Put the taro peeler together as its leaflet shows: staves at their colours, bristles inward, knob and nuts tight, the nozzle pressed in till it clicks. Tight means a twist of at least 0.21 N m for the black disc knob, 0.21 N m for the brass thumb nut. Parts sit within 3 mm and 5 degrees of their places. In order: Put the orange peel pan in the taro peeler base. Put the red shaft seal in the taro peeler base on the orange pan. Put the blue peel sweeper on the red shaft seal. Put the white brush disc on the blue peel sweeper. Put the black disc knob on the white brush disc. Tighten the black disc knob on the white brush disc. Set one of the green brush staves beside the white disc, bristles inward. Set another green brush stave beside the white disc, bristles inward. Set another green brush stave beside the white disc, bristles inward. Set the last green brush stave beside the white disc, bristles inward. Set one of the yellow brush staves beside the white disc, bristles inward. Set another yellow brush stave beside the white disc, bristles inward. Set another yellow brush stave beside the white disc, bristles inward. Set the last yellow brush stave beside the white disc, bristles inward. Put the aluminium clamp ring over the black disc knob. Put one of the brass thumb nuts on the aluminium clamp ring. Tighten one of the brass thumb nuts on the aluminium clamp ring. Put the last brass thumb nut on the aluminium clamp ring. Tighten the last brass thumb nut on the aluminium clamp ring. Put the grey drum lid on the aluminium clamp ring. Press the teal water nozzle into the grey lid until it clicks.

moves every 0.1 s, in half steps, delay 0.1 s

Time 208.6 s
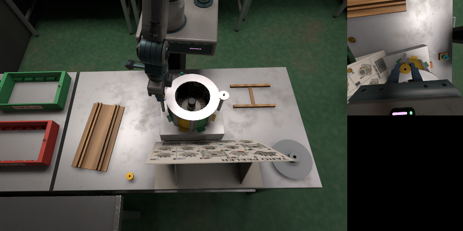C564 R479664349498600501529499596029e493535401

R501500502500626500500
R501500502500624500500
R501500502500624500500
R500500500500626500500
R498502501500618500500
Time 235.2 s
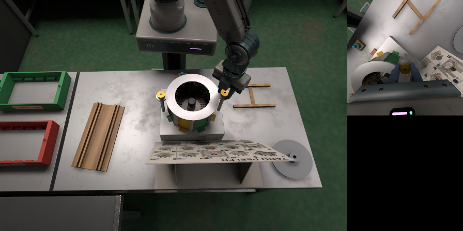C564 R541664352501600501565500424029e494541390

R497500503500624500500
R497500503500624500500
R497500503500626500500
R498500505500626500500
R498500505500626500500
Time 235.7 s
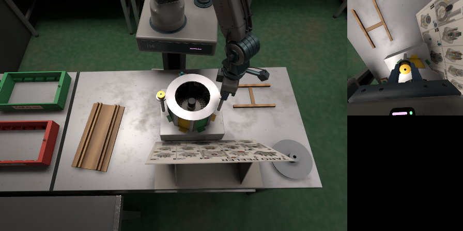C564 R543664350502600499460500408029e503539395

R498502507500624500500
R498502507501624502500
R498502507503626501500
R498502507502626499500
R500502506502624499500
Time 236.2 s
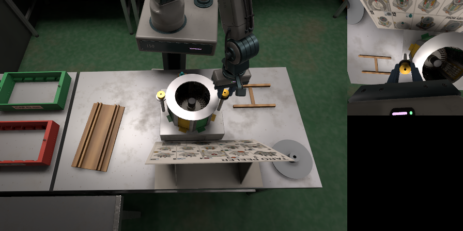C564 R542664347500600498400500496029e511538400

R500502506502624499500
R501502508502626499500
R503502508502626499500
R503500508502624499500
R503500508500624500500
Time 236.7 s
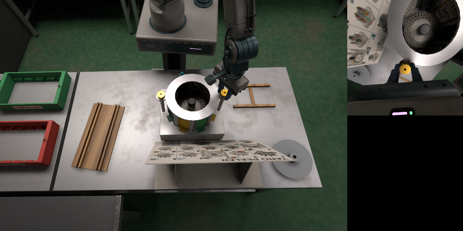C564 R539664347498600499453500588029e519539404

R505500507500624500500
R504500505499626498500
R504500505499626498500
R503500503499624498500
R503500503500624500500
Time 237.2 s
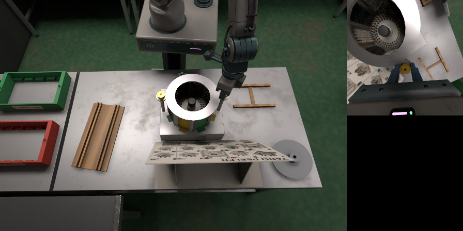C564 R537664350499600501559500581029e527540409

R503500501500616500500e551518524
R503500501500576500500
R503500501500530500500
hold
hold
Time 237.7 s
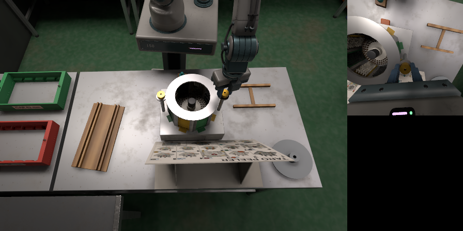C564 R538664351500600502597500526029e536543413

R503500501500450500515
R500500500500400500514
R497500499500376500500
R496500499500374500500
R500500500500374500500
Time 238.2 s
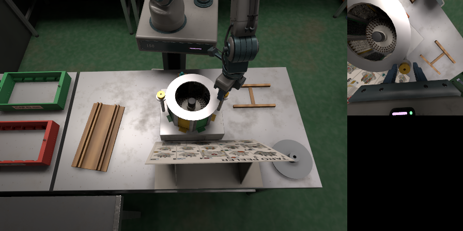C564 R538664350499600501559500581043e531541410

R500500500500374500500
R500500500500376500500
R500500500502376499500
R501500502502376499500
R500500500500374500500
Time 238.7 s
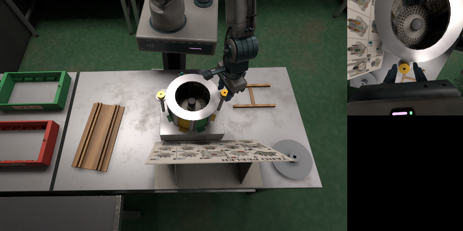C564 R539664348498600500453499588043e522539406

R498500501500374500500
R500500500500376500500
R500500500500376500500
R500500500500376500500
R500498500500376500500
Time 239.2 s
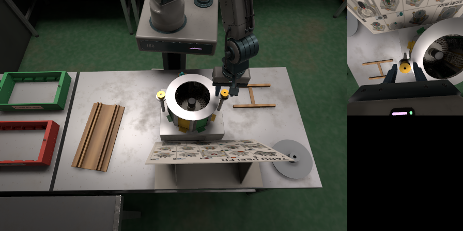C564 R542664348500600498400499495043e513538401

R502498499500376500500
R500500500500374500500
R498500501501374502500
R498500501501376502500
R500500500500376500500
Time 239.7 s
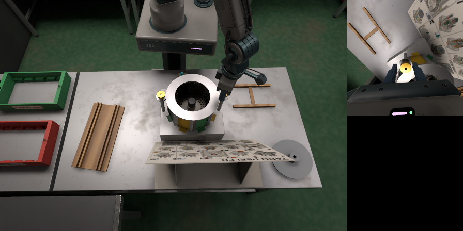C564 R542664351501600499461499408043e505539397

R500500500500376500500
R500500500500376500500
R500500500500376500500e470508483
R500500500502376499500
R500500500500374500500
